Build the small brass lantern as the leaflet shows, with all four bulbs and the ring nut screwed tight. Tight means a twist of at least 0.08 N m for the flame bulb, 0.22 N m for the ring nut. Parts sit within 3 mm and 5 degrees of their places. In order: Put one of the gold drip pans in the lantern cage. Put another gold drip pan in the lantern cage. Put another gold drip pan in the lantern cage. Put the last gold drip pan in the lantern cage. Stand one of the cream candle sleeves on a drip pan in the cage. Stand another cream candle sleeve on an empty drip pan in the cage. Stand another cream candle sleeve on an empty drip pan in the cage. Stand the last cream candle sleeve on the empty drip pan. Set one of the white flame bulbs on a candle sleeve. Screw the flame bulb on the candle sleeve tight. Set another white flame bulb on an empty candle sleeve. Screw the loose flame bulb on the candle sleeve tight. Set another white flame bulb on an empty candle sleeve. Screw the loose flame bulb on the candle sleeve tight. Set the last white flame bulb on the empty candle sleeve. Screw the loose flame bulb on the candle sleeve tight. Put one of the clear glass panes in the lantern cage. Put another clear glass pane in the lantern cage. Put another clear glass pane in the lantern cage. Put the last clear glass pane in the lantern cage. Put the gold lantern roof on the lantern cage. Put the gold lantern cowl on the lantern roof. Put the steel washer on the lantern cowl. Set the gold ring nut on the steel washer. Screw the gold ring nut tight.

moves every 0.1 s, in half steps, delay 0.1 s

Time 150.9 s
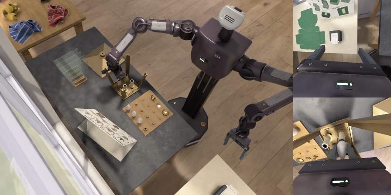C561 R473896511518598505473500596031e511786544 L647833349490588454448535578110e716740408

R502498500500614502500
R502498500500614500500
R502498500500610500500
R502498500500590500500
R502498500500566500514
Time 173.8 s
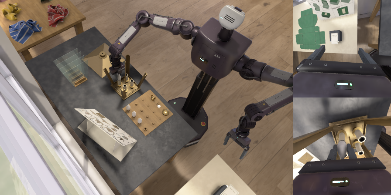C561 R473898511510598484586500552031e517787559 L647833349490588454448535578110e716740408

R504500498500470500500
R504498502500428500500e485502464
R502498502500404500500
R500498500500392500500
R502498500500386500500
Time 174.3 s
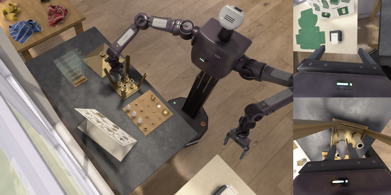C561 R473898511518598493535500594040e513788550 L647833349490588454448535578110e716740408

R504496500500384500500
R504496502500384500500e487492452
R502498502500390500500
R502498502500410502500
R504498502500434500488
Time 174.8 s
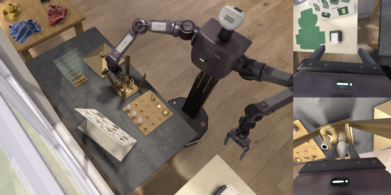C561 R473898511515598512437500578040e511786540 L647833349490588454448535578110e716740408

R502498502500462500500
hold
R502500500500530500500
R502500500500570500500
R504498500500596500500
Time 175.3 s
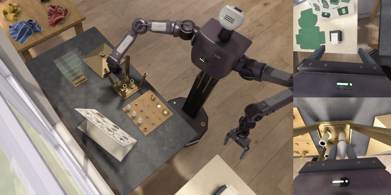C561 R473898511516598511444500583031e511787540 L647833349490588454448535578110e716740408

R504500500500610500495
R504500500500614500500e509504529
R504500500500616500500
R504500500500614500500
R504500500500610500500
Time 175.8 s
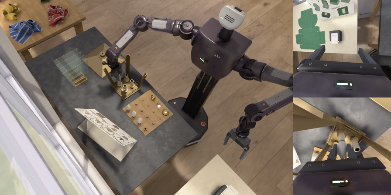C561 R473898511517598491548500588031e514788552 L647833349490588454448535578110e716740408

R504498500500590500500
R504498500500564500515
R504498498500538500509
R502498498500514500500
R504498498500478500500
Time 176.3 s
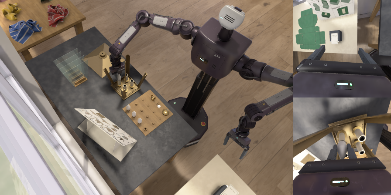C561 R473898511510598484586500551034e517787559 L647833349490588454448535578110e716740408

R504498500500446500500
R502498502500424500500
R502500502500414500500e483502452
R502498500500412500500
R500496500500410500500
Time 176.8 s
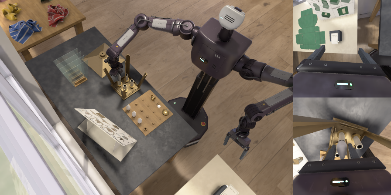C561 R473898511518598494533500594040e513788549 L647833349490588454448535578110e716740407

R502498500500410500500
R502498500500412502500
R504498502500428500500
R504498502500450500488
R502498502500470502500
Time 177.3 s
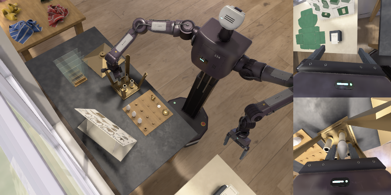C561 R473898511518598507462500592040e511787542 L647833349490588454448535578110e716740408

R502498502500486500500
R502498502500494500500
hold
hold
R502498500500500500495
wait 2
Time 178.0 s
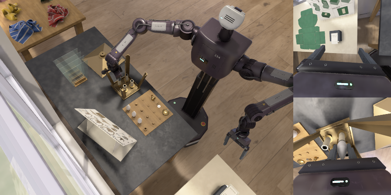C561 R473898511517598508455500589031e511787541 L647833349490588454448535578110e716740408

R504498500500530500500
R504500500500560500500
R504500500500578500500
R504500500500586500500
R504500500500590500500
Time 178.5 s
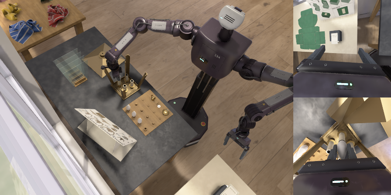C561 R473898511519598498509500600032e512788547 L647833349490588454448535578110e716740408

R502498500500592500500
R502498500500592500500e511494535
R502498500500588500500
R502498500500574500500
R502498500500554500500
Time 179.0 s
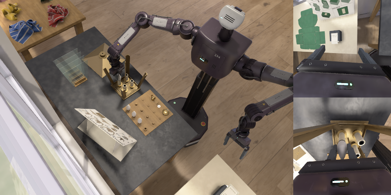C561 R473898511512598484578501562032e516787557 L647833349490588454448535578110e716740407

R502498500500532500500
R502498500500518500500
hold
hold
R502498502500502500515
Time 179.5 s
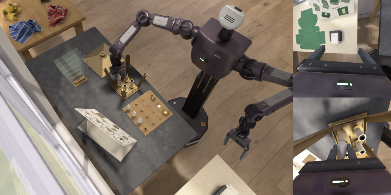C561 R473898511509598483587500549031e517787559 L647833349490588454448535578110e716740407

hold
hold
hold
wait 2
R502496500
R504478500
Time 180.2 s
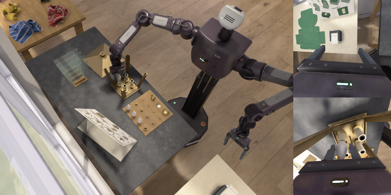C561 R473898511509598483587500549046e517787559 L647833349490588454448535578110e716740407

R504458500
R500448500
R498446496500500500506
R486442477
R476440455
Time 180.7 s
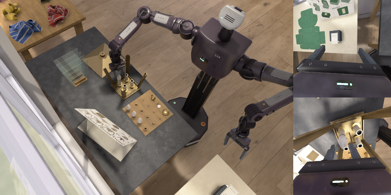C561 R472885509509598483587501548046e518783562 L647833349490588454448535578110e716740407

R483438428
R499442409
R522450400
R542460398e481496452
R560474403
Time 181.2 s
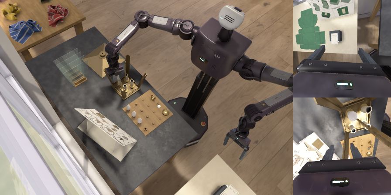C561 R473871484509598483587500549052e513783551 L647833349490588454448535578110e716740408

R570484406
R575498409
R575512413500498500500
R575524415
R575532417
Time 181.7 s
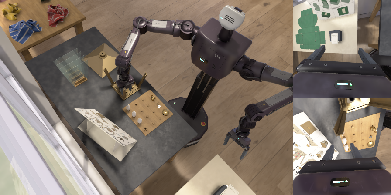C561 R493872458509598483587501549052e510786538 L647833349490588454448535578110e716740408

R572544421e497524427
R566556422e502526422
R559566428
R553574433
R540578444
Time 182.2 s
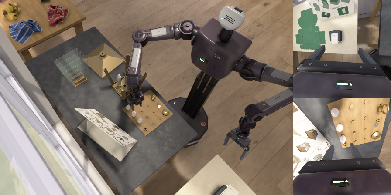C561 R511888436509598484587500549052e512795518 L647833349490588454448535578110e716740408

R530578457
R519568476
R507556491
R502538500
R502522502
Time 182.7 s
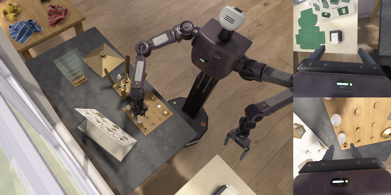C561 R516906429509598483587500549052e517804507 L647833348490588454448535578110e716740408

hold
hold
R500498502
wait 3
R500498504
R497498506
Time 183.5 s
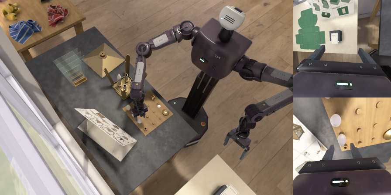C561 R516907429509598483587500549052e517805507 L647833349490588454448535578110e716740408

hold
hold
hold
R502518502
R500536502
R500544504500502500500
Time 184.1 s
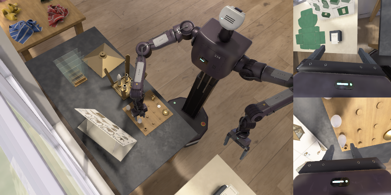C561 R515910430509598483587500549052e519807506 L647833349490588454448535578110e716740408

R500544504
R502534502500500500500
R502520504500500500460
R500508502500500500460
R500504504500500500460
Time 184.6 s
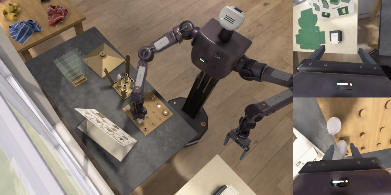C561 R515919430509598484587500549052e522811503 L647833348490588454448535578110e716740408

hold
hold
R500498504500500500460
R500498502500500500468
hold
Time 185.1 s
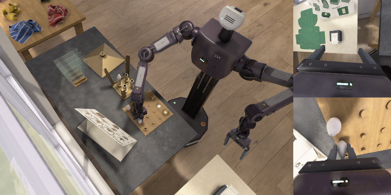C561 R515920430509598484587500549031e522811503 L647833349490588454448535578110e716740408

R502498502
hold
hold
R500478504
R499458506
R499448512498498500500e478468518
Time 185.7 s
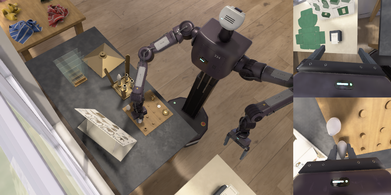C561 R515917430509598484587500549031e520809505 L647833348490588454448535578110e716740408

R498442522e475464528
R496432544500494500500e473466550
R493424566500490500500e471462569
R494424582500490498500
R497426590500490498500
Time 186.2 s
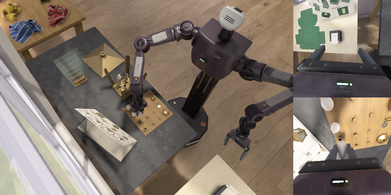C561 R514899441509598483585501553031e512798523 L647833348490588454448535578110e716740408

R500434597500492498500
R500438599500492500500
R502444601502492500500
R502450603502494498500
R501456607500496498500
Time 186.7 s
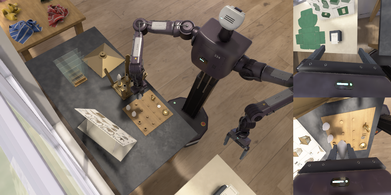C561 R514881468511598485580501560031e513787551 L647833349490588454448535578110e716740408

R499460608500496500500
R497466612500496500500
R493472612
R487478611500498498500
R481484611500496498500
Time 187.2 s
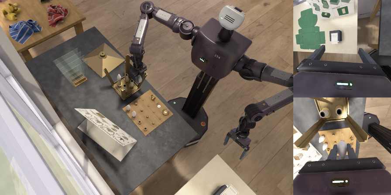C561 R512872498511598484579501562031e527776577 L647833349490588454448535578110e716740408

R469494607500496498500
R456504600500494500500e535486530
R442520581500490500500e509500507
R430534555500486500500e481510486
R432550521502482500500
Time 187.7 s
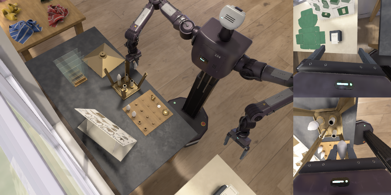C561 R500873524514598485574500567031e534773583 L647833349490588454448535578110e716740407

R437558492502480502500
R460558482502484502500
R481548484502492502500
R497534494
R504520500
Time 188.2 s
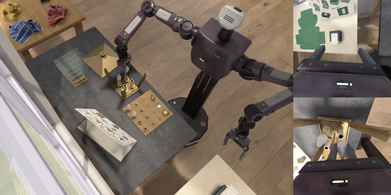C561 R487888522515598488564499577031e524779572 L646833349490588454448535578110e716740408

R504508500
hold
hold
hold
R502498500
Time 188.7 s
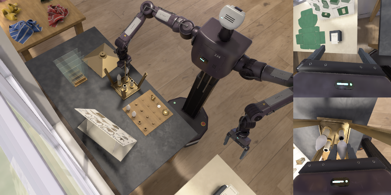C561 R487890522515598488564500576031e523779571 L647833349490588454448535578110e716740407

R504498500
R504498500
R504498500
hold
hold
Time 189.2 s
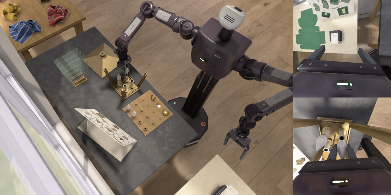C561 R487890522515598488564500576031e523779571 L647833349490588454448535578110e716740407

hold
R502498500
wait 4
R502502500
R502504502
R502506502
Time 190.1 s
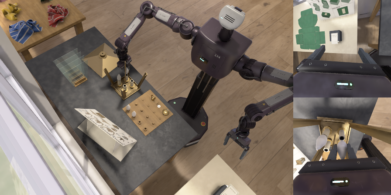C561 R487891522515598488564500576031e523780571 L647833349490588454448535578110e716740407

R502508500
R502510500
R502508502
R502508500
R502508500
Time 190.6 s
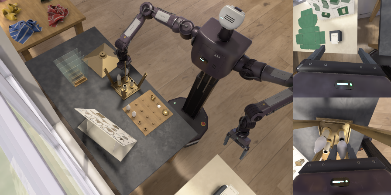C561 R487894522515598488564499576031e522781570 L647833349490588454448535578110e716740407

R502508500
R502508500
R504508502
R504508502
R502504500
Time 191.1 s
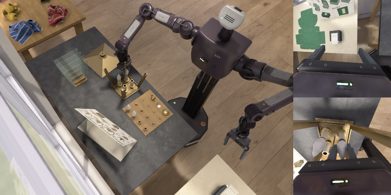C561 R487896522515598488565500576031e522781569 L647833349490588454448535578110e716740407

R502498500
hold
hold
hold
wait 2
R502498500500536500505
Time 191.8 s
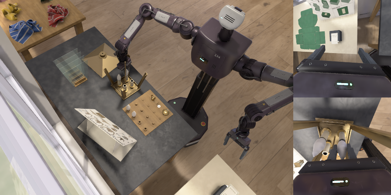C561 R487896522515598488564500576031e522781569 L647833349490588454448535578110e716740407

R502498500500574500500
R502498500500596500500
R502498500500608500500
R502498500500614500500
R502498500500614500500
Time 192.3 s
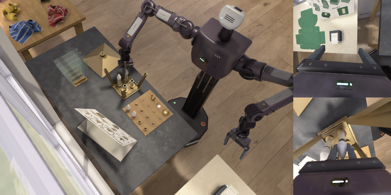C561 R487896522501598481600500506031e526777575 L647833349490588454448535578110e716740407

R500498500500614500500
R502498500500610500500
R502498500498590500500
R502498500498566500515
R502498500498540500509
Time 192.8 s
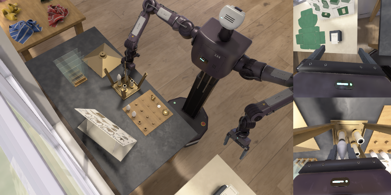C561 R487897522485598488561500421031e527776576 L647833349490588454448535578110e716740407

hold
R502498500500470500500
R502498500500428500500
R502498502500404500500
R504498502500392500500
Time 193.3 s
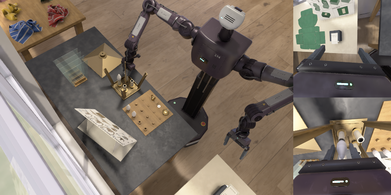C561 R487896522488598485578500438046e527776576 L647833349490588454448535578110e716740407

R504500500500386500500
R504500500500384500504
R502498500500384500500
R504498500500388500500
R504498500500410500500
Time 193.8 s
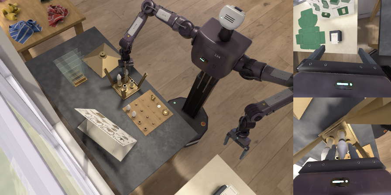C561 R487896522508598482591500542040e524780572 L647833349490588454448535578110e716740407

R504498502500436500488
R504498502500460500500
R502498500500486502500
R500498500500530502500
R502500500500570500500
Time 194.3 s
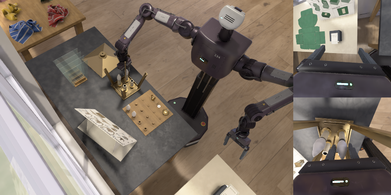C561 R487896522514598487568500573032e523781570 L647833349490588454448535578110e716740408

R500500502500596500500
R500500502500610500500
R500500502500614500495
R502500502500616500500e514494518 Le498500498
R502500502500616498500
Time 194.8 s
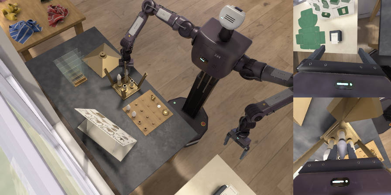C561 R487897522497598481599500486031e527776576 L647833349490588454448535578110e716740407

R502500502500620498500
R502500502498594500500
R502500502498564500515
R504500502500538500509
hold
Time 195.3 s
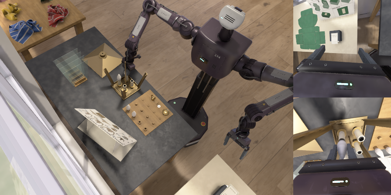C561 R487897522483598489554500416031e527777576 L647833349490588454448535578110e716740407

R504498502500470498500
R502498500500430498500
R500498500500404500500
R502498500500390500500
R504498500500386500500
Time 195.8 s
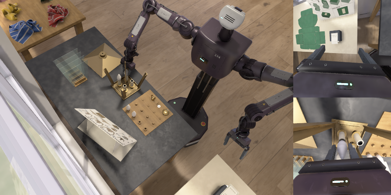C561 R487897522492598483590500456040e527776576 L647833349490588454448535578110e716740407

R502498498500384500500
R504500500500384500500
R504498500500390500500
R504498500500410500500
R502498500500434500488
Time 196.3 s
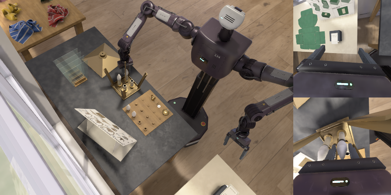C561 R487897522511598484582500558040e523781571 L647833349490588454448535578110e716740407

R502498502500460500500
R502498500500486502500
R502498500500530502500
R502500500500570500500
R502500500500596500500
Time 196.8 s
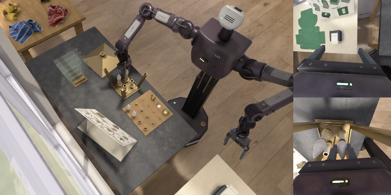C561 R487897522512598485578500563031e523780571 L647833349490588454448535578110e716740407

R502500500500610500495
R502500500498614500500
R502500500498614500500
R502500500500616500500
R502500502500612500500
